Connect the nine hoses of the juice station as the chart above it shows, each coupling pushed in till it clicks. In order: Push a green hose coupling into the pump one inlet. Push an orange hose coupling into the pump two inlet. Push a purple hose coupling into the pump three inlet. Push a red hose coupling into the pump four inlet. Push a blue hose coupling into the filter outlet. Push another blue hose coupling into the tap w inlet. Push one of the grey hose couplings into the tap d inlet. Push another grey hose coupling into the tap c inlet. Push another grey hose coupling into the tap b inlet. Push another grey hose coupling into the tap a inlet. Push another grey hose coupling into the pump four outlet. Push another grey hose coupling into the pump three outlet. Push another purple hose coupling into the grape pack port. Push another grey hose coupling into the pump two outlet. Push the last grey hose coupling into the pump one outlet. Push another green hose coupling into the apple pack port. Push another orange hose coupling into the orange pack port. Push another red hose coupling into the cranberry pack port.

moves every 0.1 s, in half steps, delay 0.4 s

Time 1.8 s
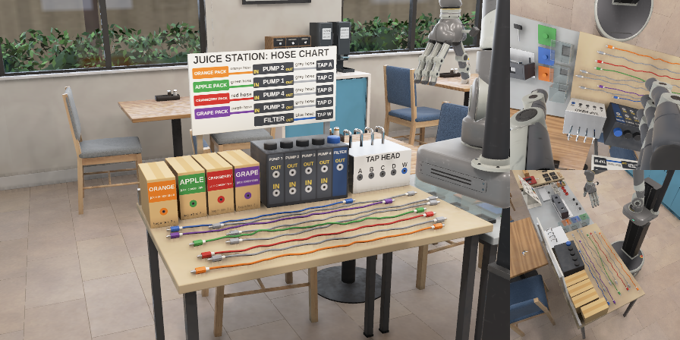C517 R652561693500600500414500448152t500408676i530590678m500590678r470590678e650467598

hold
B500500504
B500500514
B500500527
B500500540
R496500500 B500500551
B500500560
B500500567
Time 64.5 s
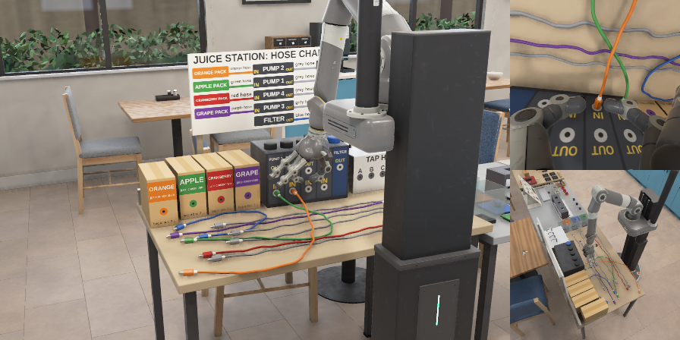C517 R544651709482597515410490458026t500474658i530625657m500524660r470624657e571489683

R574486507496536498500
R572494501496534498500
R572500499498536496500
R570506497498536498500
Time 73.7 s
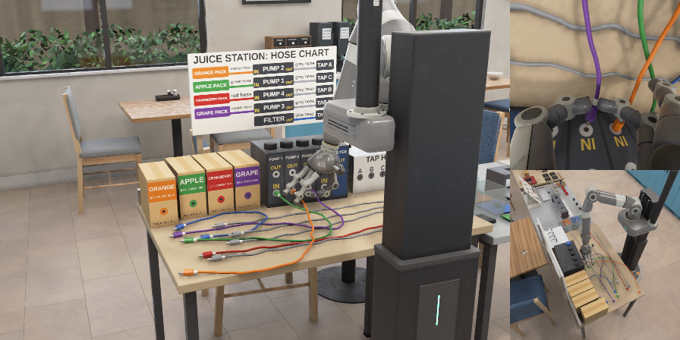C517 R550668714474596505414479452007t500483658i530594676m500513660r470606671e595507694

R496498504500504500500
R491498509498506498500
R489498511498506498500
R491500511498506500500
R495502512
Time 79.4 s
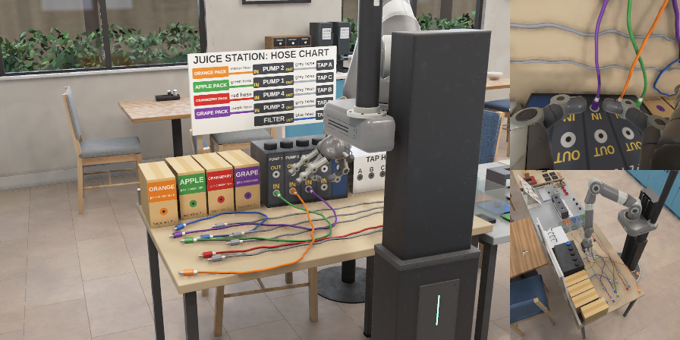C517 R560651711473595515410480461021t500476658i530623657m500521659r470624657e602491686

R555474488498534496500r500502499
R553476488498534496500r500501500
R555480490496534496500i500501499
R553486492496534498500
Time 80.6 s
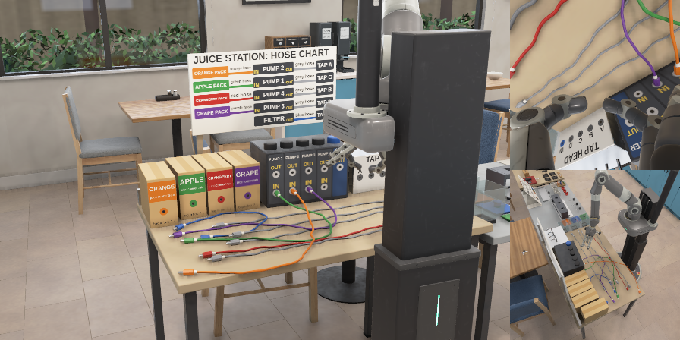C517 R593641703494597523407486534022t500476658i530623658m500522660r470624657e606476675

R545504491496534498500e504502502
R543504493496534498500
R545506491496534500500
R545508489496534500500
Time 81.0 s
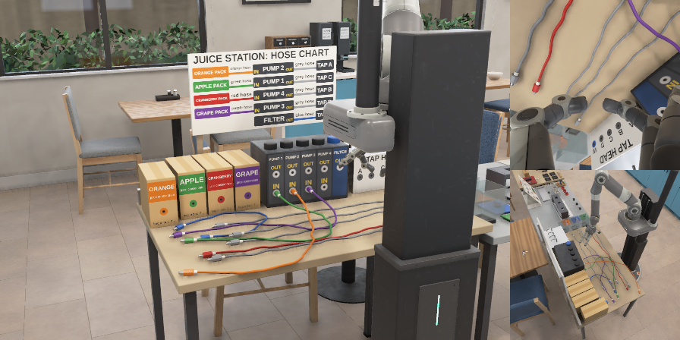C517 R605643700502598520422489561022t500476658i530623659m500522660r470624657e607477676

R547510487496534500500
R549516487496532500500
R553524488496530500500
R559530488496528500500
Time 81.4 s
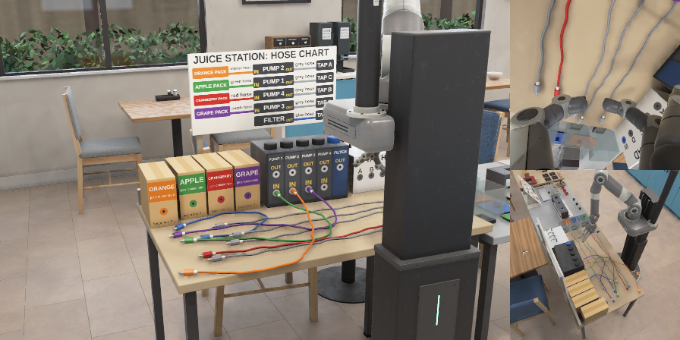C517 R614644698507598517438491578022t500476658i530623659m500522660r470624657e609478676

R561536488498526500500
R561542486498524502500
R557544486498522502500
R549540487498520500500
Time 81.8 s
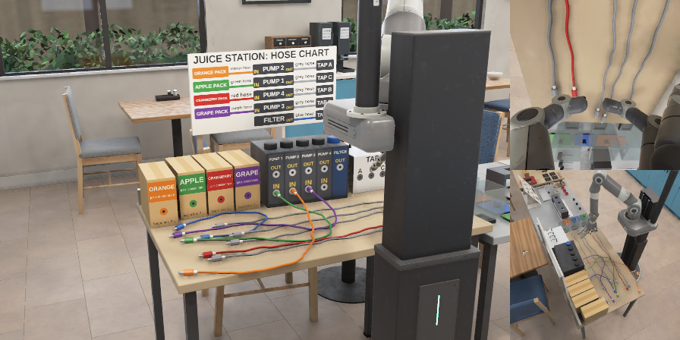C517 R625648695510599512459493591022t500476658i530623659m500522660r470624657e614481678

R539530491498516500500
R524520496500510500500
R516514497500506500500
R508508497
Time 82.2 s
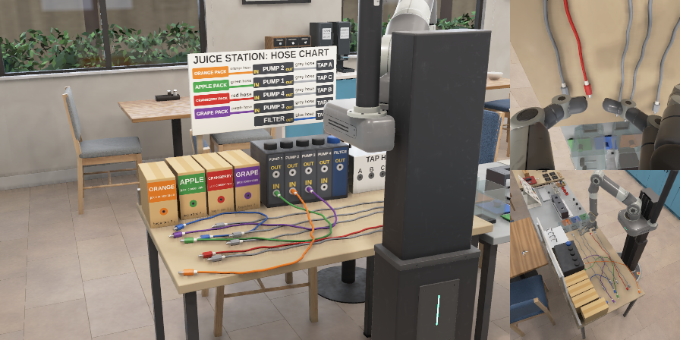C517 R640659692511599507478495598022t500476658i530623659m500522660r470624657e627492680

hold
hold
hold
R496512500
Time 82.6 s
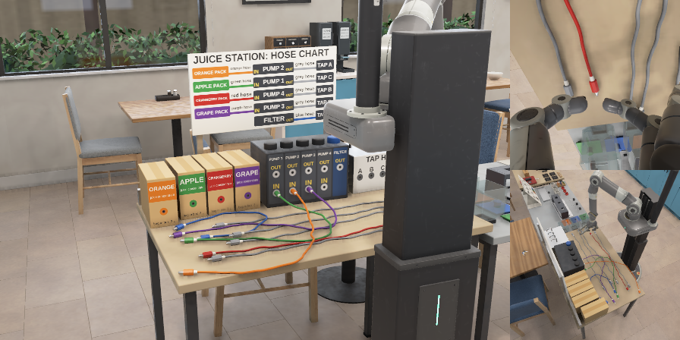C517 R644662691511599506484496599022t500476658i530623659m500522660r470624657e631495681

R492530499
R488548499500502500500
R488556501
R490554499e515554515
R496544500502500498500e517546509
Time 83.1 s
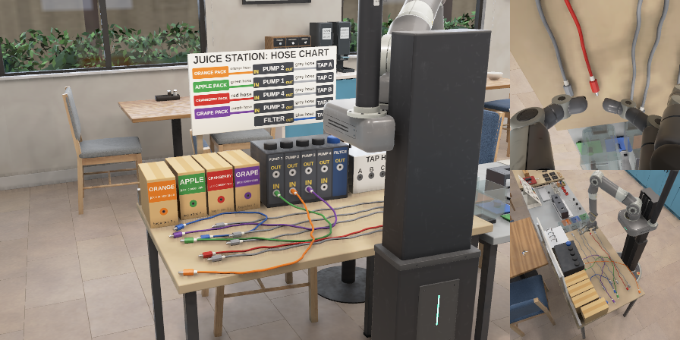C517 R644663691511599506484496599022t500476658i530623659m500522660r470624657e631496681

R500530498
R498516498
R498506500
hold
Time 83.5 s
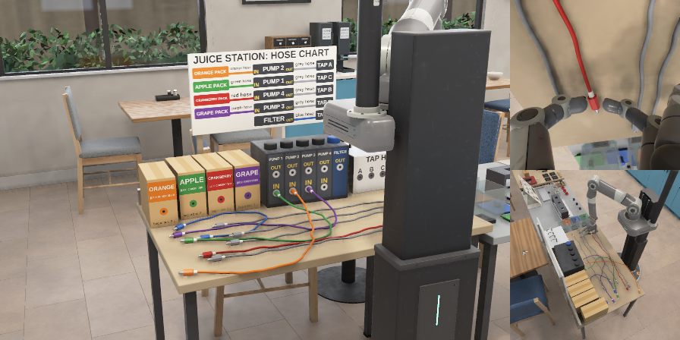C517 R641676691511599506485496599022t500476658i530623659m500522660r470624657e633510686

R498502502t500503500i500502498m500496500
Rt500504500m500495500
Rt500504501m500495500
Rt500503501m500495500
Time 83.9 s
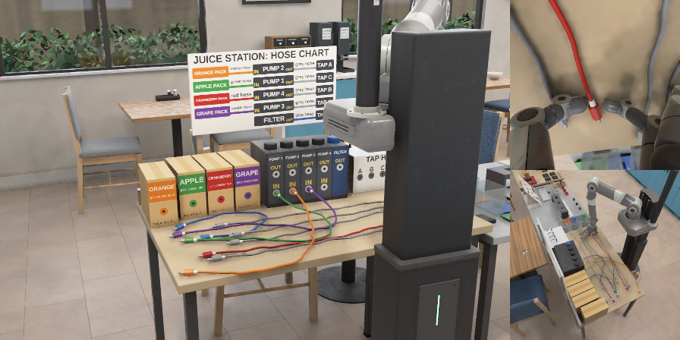C517 R641679691512599507485495599021t500477657i530623659m500522660r470624657e634512686

Rt500503501m500495500
Rt500501499m500496498
Rt500507496i500499500m500486492r500497503
Rt500514492i500496504m500476485r500493506
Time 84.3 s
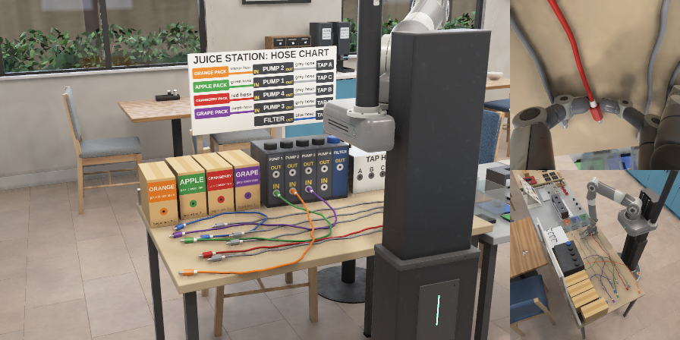C517 R641679690512599506485495599012t500481657i530622659m500516660r470624657e634512686

Rt500516491i500493506m500474483r500492507
Rt500516491i500491507r500492506
Rt500516491m500475484r500492506
Ri500491507r500492506
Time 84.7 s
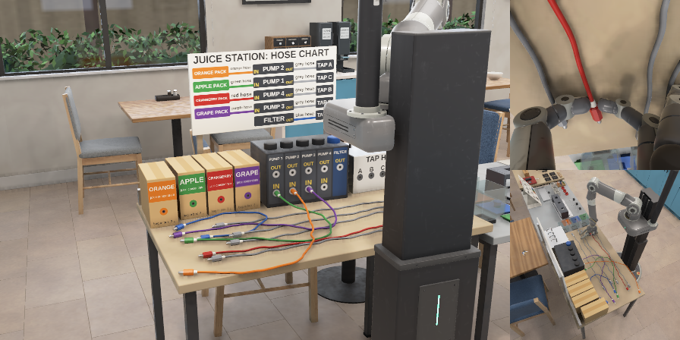C517 R641679691512599507485495599007t500482657i530620661m500513659r470621660e634512686

Rt500516491i500491506r500492505
hold
hold
Ri500494504m500474483r500492505
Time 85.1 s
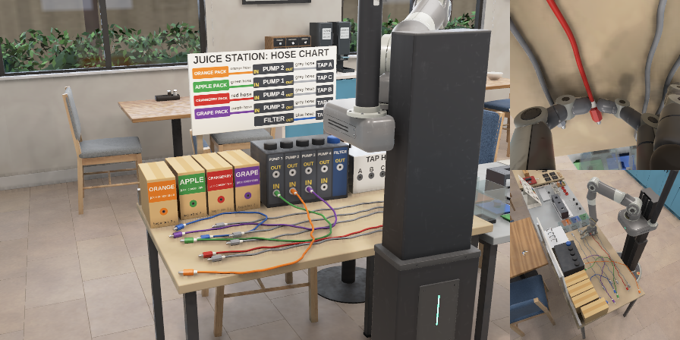C517 R641679691512599508485494599007t500483657i530617664m500513659r470614666e635512686

hold
Rt500517491r500492505
R501500492
R501490492
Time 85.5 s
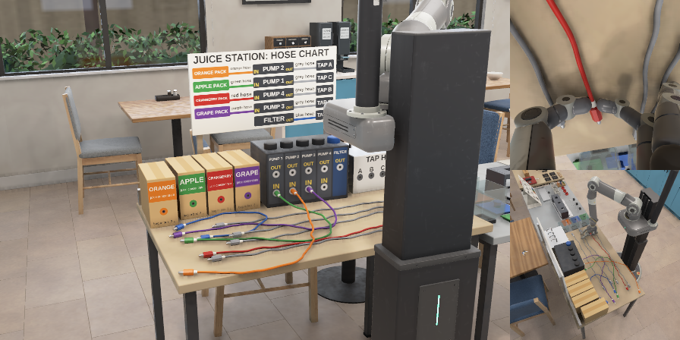C517 R641678692511599509485492599006t500483657i530612667m500513659r470609669e637511685

R498474494
R494456498494496500500
R490434505498490500500t500514492i500503498m500477486r500496502
R486418505500484500500t500510494i500502499m500482490r500495503
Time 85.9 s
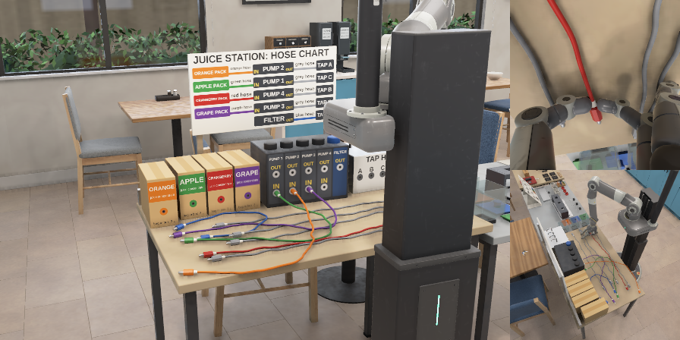C517 R641677691511599509485493599006t500483657i530607671m500513659r470604672e637510684

R477410506500478500500t500509496i500503498m500485493
R471406510500474500500t500510494i500504497m500482490r500498501
R467404512502470500500t500513493i500504497m500480488r500502499
R465404512502466502500t500514492m500477486
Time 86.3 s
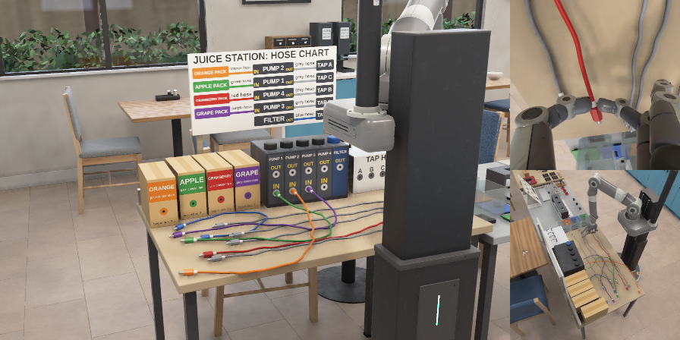C517 R639666692511599509480494598006t500483657i530602674m500513660r470600675e632501683

R465414510502466502500t500516490i500506496m500475484r500502499
R463428509502466502500t500518489m500473482r500502499
R459446511500464502500i500507496
R457460511500464502500
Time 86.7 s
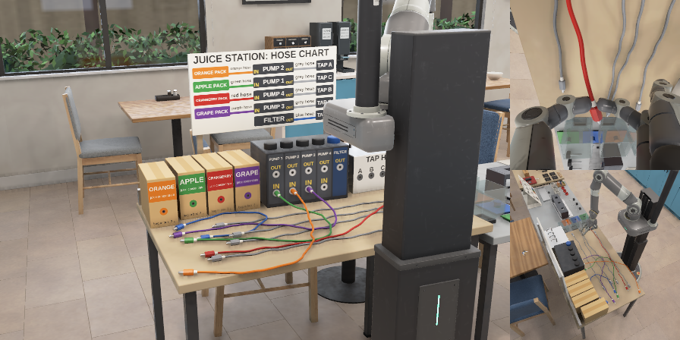C517 R632642694508599513456492589006t500483658i530601675m500513660r470599675e620476672

R457474513502464502500r500501499
R459482513502464504500
R457486511502464504500
R455486513502464504500r500498501
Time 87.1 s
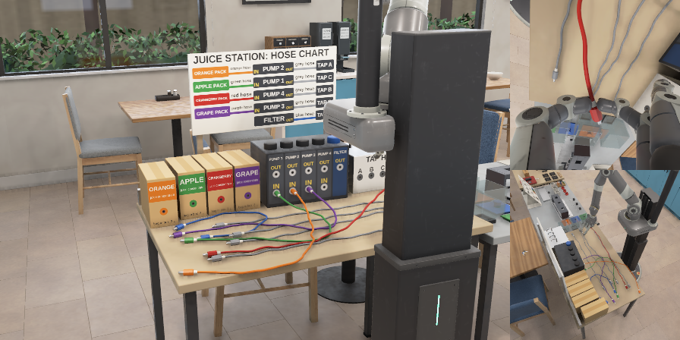C517 R622629696503599516434490574006t500483658i530605672m500513660r470600675e615465662

R455488513502464504500
R457488513502464504500
R457488515502464504500
R457488515500464504500
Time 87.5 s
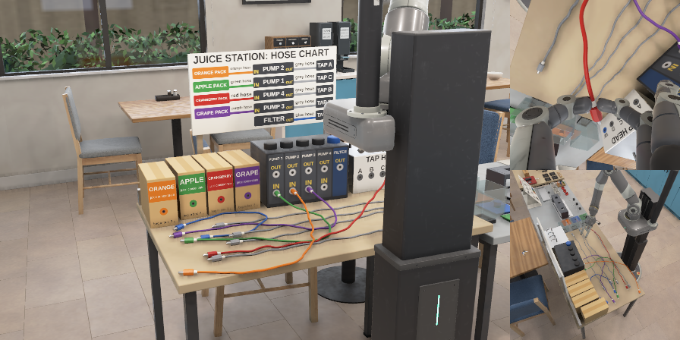C517 R613626699496598517416488553006t500483658i530607671m500513660r470601674e615463659

R455490515500464504500
R455496515502464504500
R455510515502466504500
R453526515500470504500
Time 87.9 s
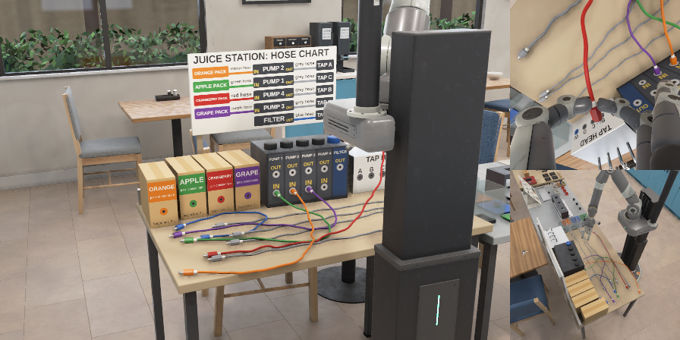C517 R604623702490598516406486530006t500483658i530607671m500513660r470599675e616462658

R451546513498472504500
R451564513500474504500
R453580515500476502500t500516490m500475484r500499500
R453588515500478502500t500517489m500473482
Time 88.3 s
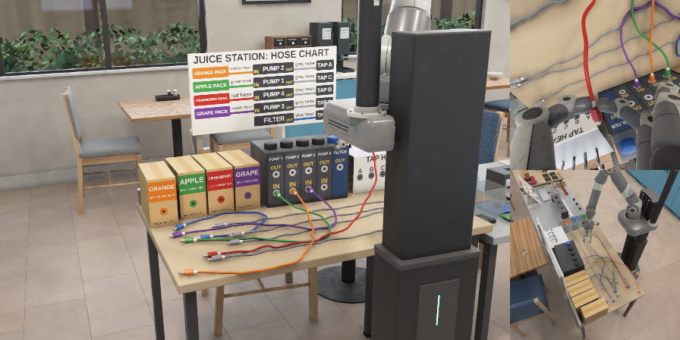C517 R594624705484598513401484504006t500483658i530607671m500513660r470599675e618464660

R451592515500478502500r500499500
R453592515502478502500r500497501
R459582517502482502500
R466570522500486502500
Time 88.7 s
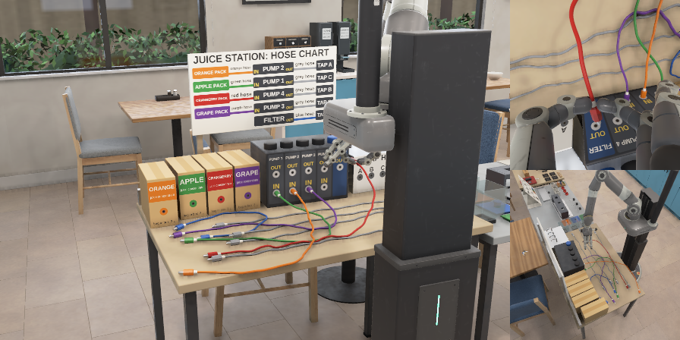C517 R583639708480598508403481484006t500483658i530607671m500513660r470598675e617477673

R472554528500490500500
R478542529502494500500
R484530527
R490518523
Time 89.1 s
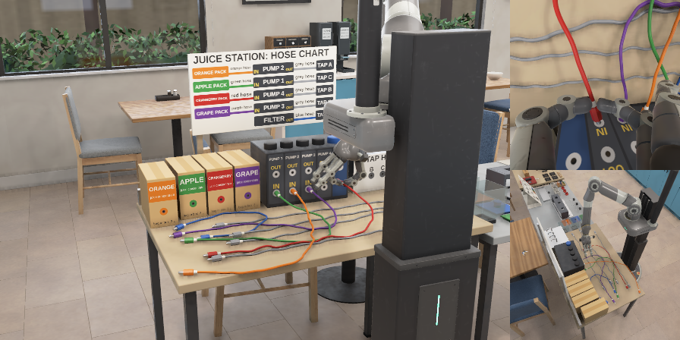C517 R572661713477597504407479469006t500483658i530607671m500513660r470595676e611500689

R495510518t500516490m500474483r500499500e490512505
R497506510t500513493i500499500m500479488r500496502e492508503
R498502506t500509495i500498501m500484492r500495502e496504502
Rt500508496i500500499m500486493r500497501
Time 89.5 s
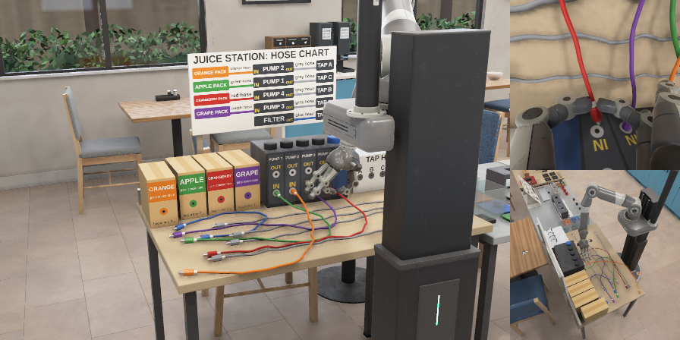C517 R568668719477597504408480466006t500483658i530607671m500513660r470595676e609508693

Rt500509495i500504497r500501500
Ri500506496r500502499
Rr500502499
Ri500507496
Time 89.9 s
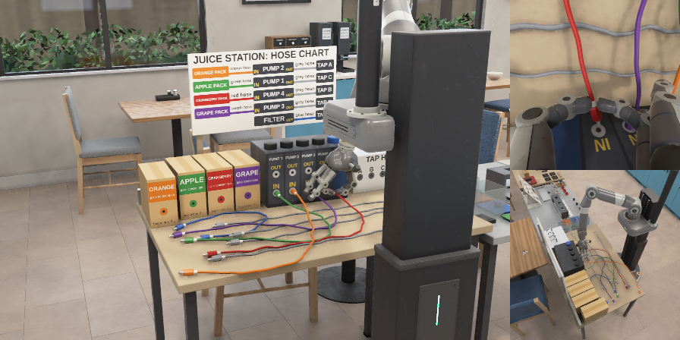C517 R568669721477597504408480466007t500483658i530601675m500513660r470591678e607509693

R500496504r500502499
R499492508i500506496
R499492512
R497496512
R495500510
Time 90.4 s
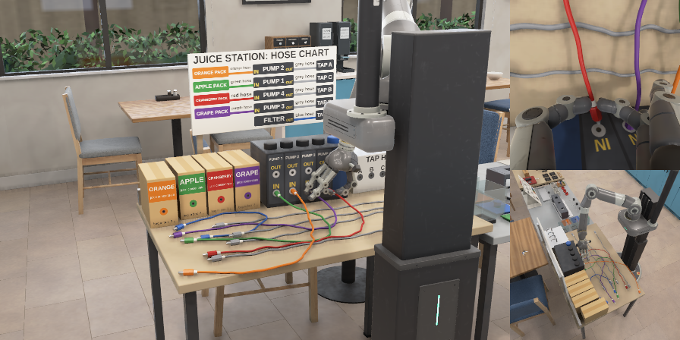C517 R568669721477597504408480466007t500483659i530603673m500513660r470593677e608509693

R493502508
R495502508
R495500508500498500500
R494498504502496500500
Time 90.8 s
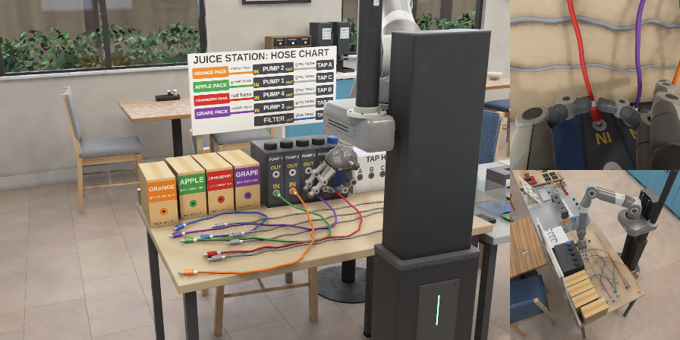C517 R568667723477597504408480466007t500483659i530604673m500513660r470594676e608508693

R490496503506496502500t500510494m500484491
R486496503506496502500t500512493m500482489
R484494503504494502500t500514492m500480488
R486494505506494502500t500515491m500478486
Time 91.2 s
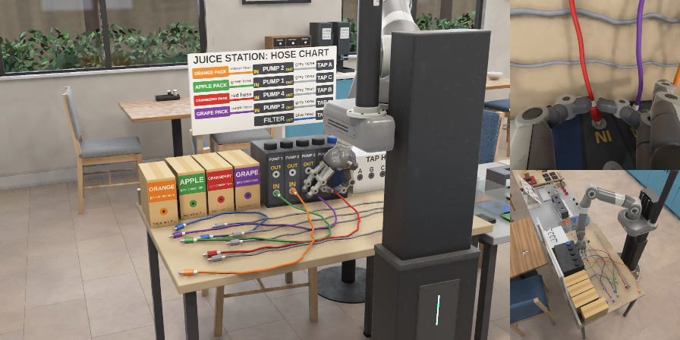C517 R567668724477597504408480466007t500483659i530604673m500513660r470594676e607509694

R488496505506494500500t500516491m500476484
R488496503504496500500t500517490m500473481
R488496503504496502500
R488496503t500518489
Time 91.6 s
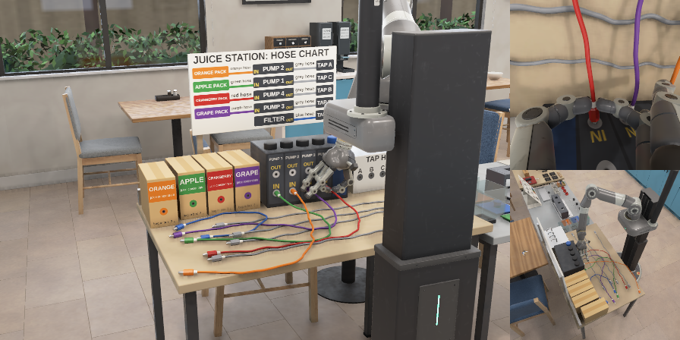C517 R565667723475597506410479462004t500484658i530604673m500512660r470594676e607509693

hold
hold
R487498507
R485500509
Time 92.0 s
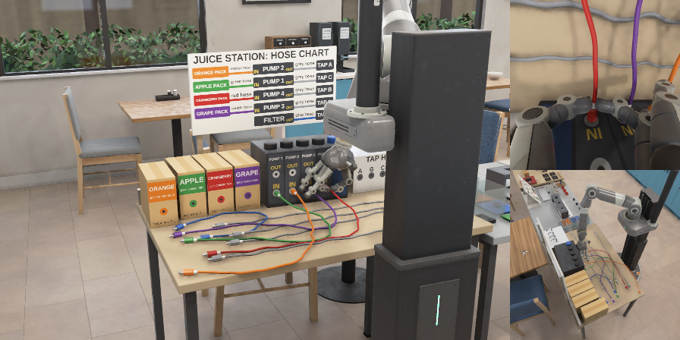C517 R564667724474596508411480460003t500484658i530604673m500510660r470594676e607508693

R483500513
R483498515
R483498517
R483500515
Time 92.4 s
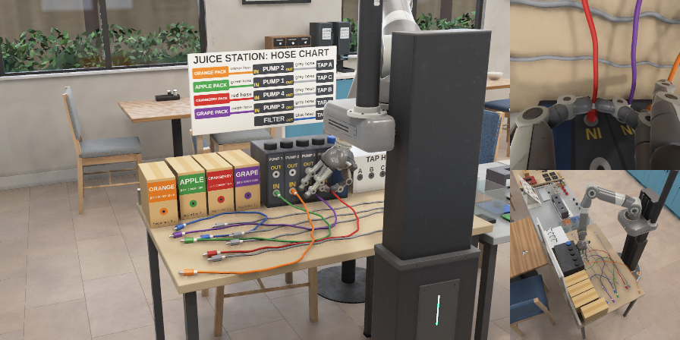C517 R564667724474596508411479460003t500484658i530604673m500510660r470594676e607509693

R483498513
hold
hold
R485498507
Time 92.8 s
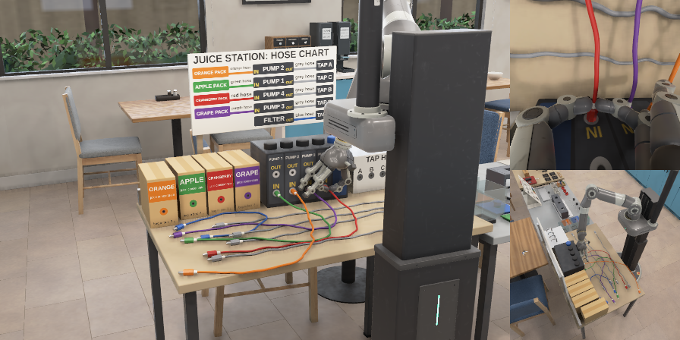C517 R563667725474596508410479461003t500484658i530604673m500510660r470594676e607509694

R488498503i500506496
R488498501t500512492i500510493m500483488r500508496
Rt500500498i500517488m500500496r500517491
Rt500491501i500514490m500512500r500523487
R490498503t500491502m500515501r500517489
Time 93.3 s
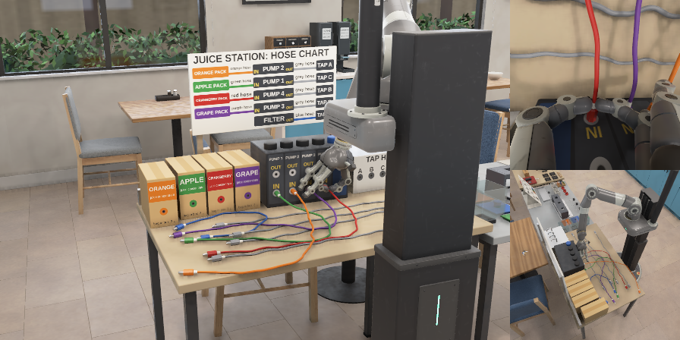C517 R563667725474596509410479461003t500484658i530604673m500510660r470594676e607509694

Rt500492501i500505496r500514489
Rt500494501i500506494m500505501r500505496
Rt500496500r500508492
Rt500498499i500504496r500504496
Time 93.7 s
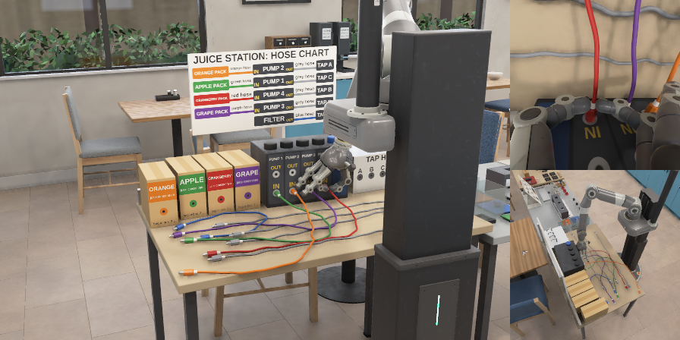C517 R562667724474596509411479460013t500479658i530617663m500515659r470615665e607509694

R502500500t500501499
R502500500t500503500
hold
Rt500502500
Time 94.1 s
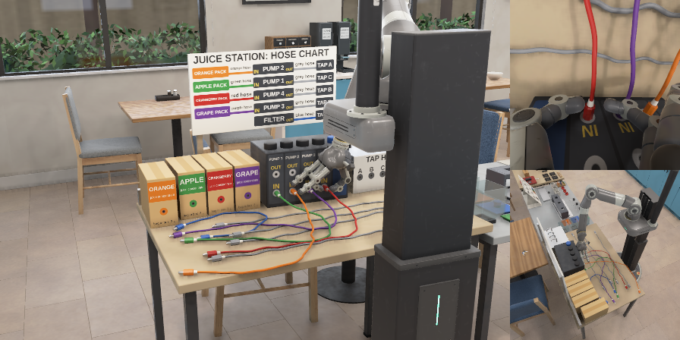C517 R561667725474596509411479459029t500472659i530620661m500524660r470623659e606509694

hold
R500494498
R502490496
R507482492
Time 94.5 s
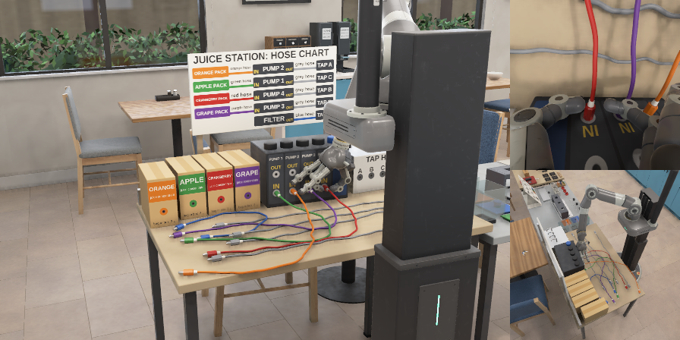C517 R562667725474596509411479459026t500474658i530620661m500524660r470624657e606509694

R511474487i500505496
R519464479
R526456474500498500500t500496500m500504500
R538452477498494498500i500501499
R551452482498490498500t500496500
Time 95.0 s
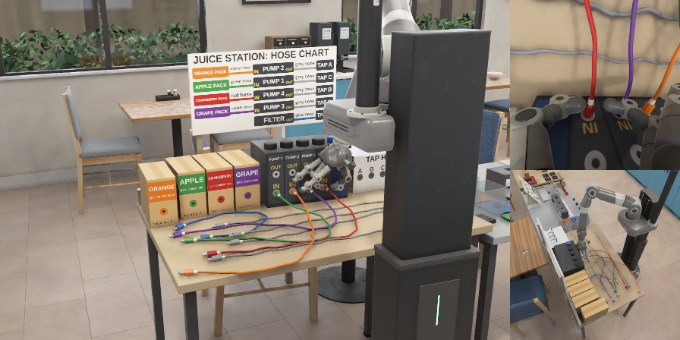C517 R562665724474596509411480459026t500474658i530621661m500524660r470624657e607507693

R563452492498484496500
R570452503498480496500
R575458515498476496500e558480468
R578466528498472494500e552490474
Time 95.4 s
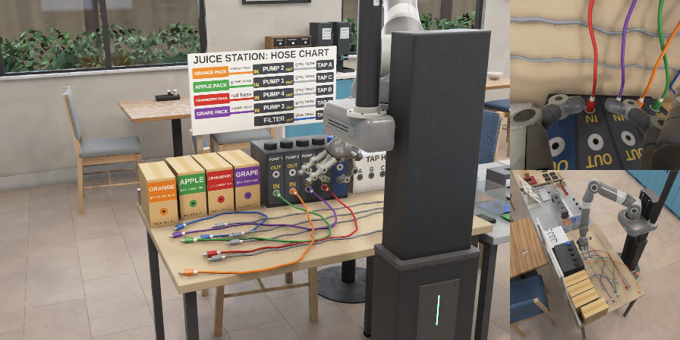C517 R570654719475596508412480456032t500471658i530625657m500527660r470624657e615495686

R580476534499470492500
R584486536499470492500
R584498532499468492500
R584508530499466492500
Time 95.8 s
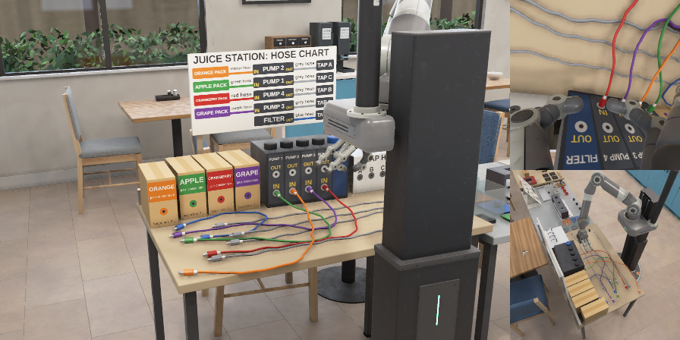C517 R586644720477597504420483442034t500470658i530625657m500528660r470624657e627489679

R584514532501468492500
R582516536503468492500
R578520533503470492500
R576524529502474494500
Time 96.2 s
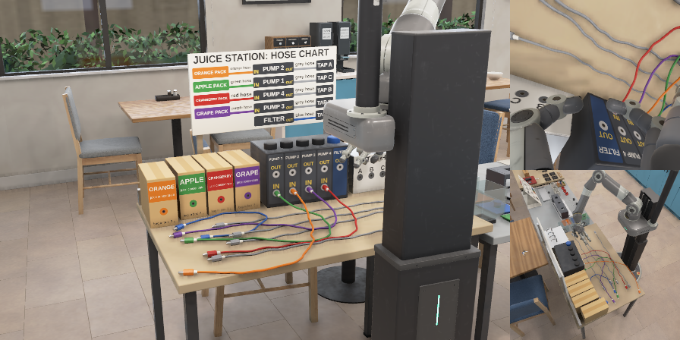C517 R602641726482598498434487426034t500470658i530625657m500528660r470624657e635492676

R572532529502478494500
R568538529502482494500
R562546526502486496500
R559548522502488496500
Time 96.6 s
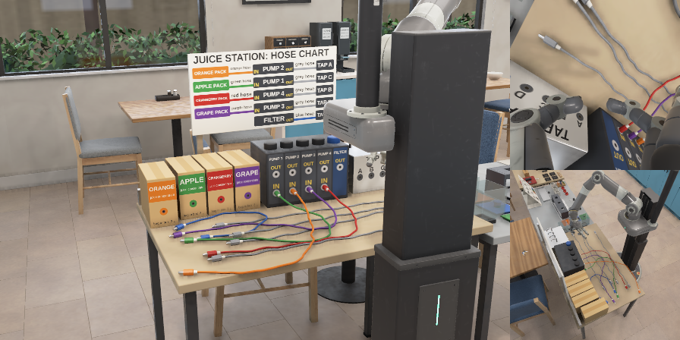C517 R622646734488599495456490411034t500470658i530625657m500528660r470624657e644502677

R549540517502490496500e524550498
R537530513502494498500e524542494
R525520510502496498500e519530493
R514512507e515520493
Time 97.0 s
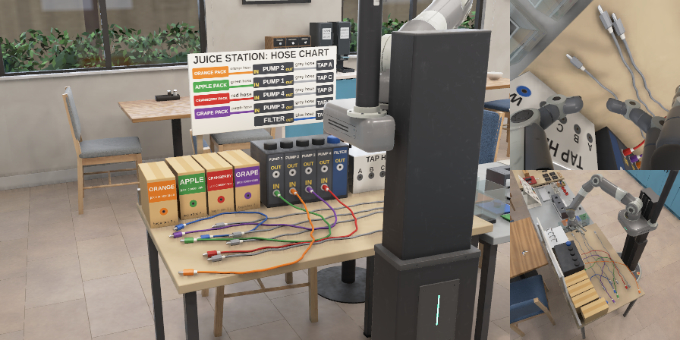C517 R637655740491599495468492406034t500470658i530625657m500528660r470624657e648514678

R506504504502500498500e510510495
hold
hold
hold
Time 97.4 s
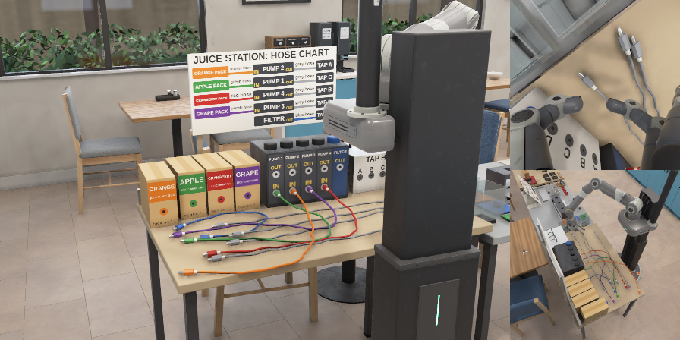C517 R645661743493600495473493404034t500470658i530625657m500528660r470624657e652521678

R500500500
hold
R500508500500498500500
R500522502500496500500e510528497
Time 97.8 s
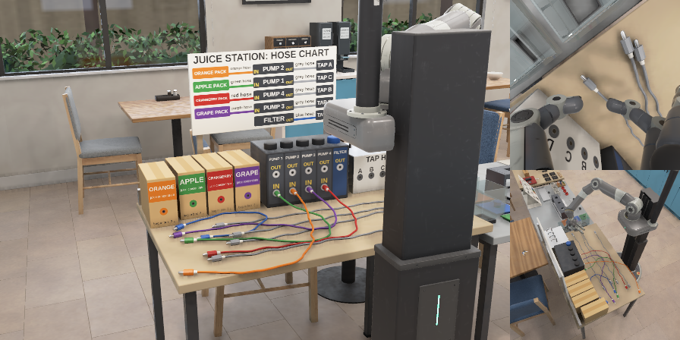C517 R645661743494600496473494404034t500470658i530625657m500528660r470624657e654522677

R500534504500494500500e523550490
R502546506500492502500e531576484
R504550506500492500500
R504550504
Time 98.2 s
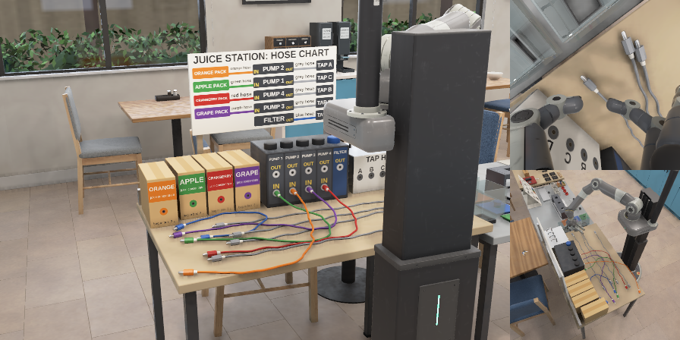C517 R646663743494600496474494404034t500470658i530625657m500528660r470624657e654523677

R500544504502498500500
R500528500e543588453
R502510498e535560460
Re511514487
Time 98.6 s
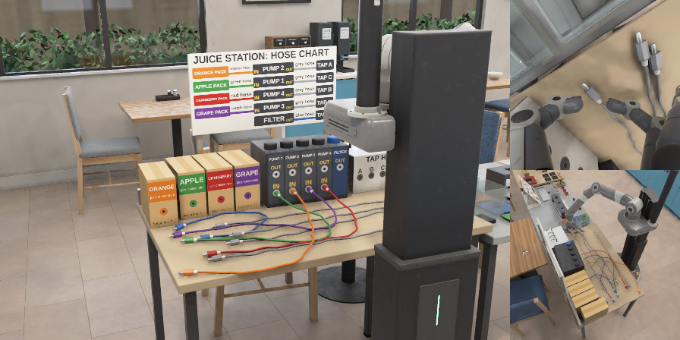C517 R646673744494600495479493402034t500470658i530625657m500528660r470624657e658536675

R498498502500500498500
hold
hold
hold
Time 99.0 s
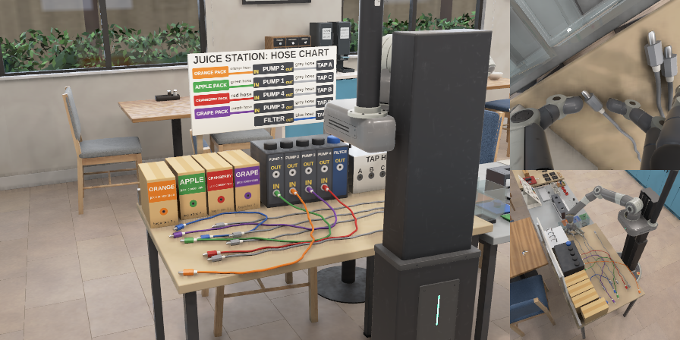C517 R646678745493600495480494402034t500470658i530625657m500528660r470624657e663550669

hold
R498504500500504500500t500507500m500495500
R498506500500508500500
R498508500500510500500m500495500
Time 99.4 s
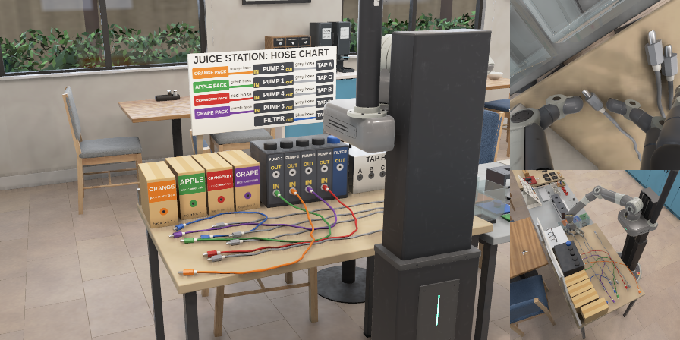C517 R646678745494600495480494402034t500470658i530625657m500528660r470624657e663550670

R498508500500508500500t500503500m500495500
R500506498500506500500t500500499i500499501m500495498r500499501
Rt500507496i500496504m500485492r500495505
Rt500514493i500493506m500476486r500493506
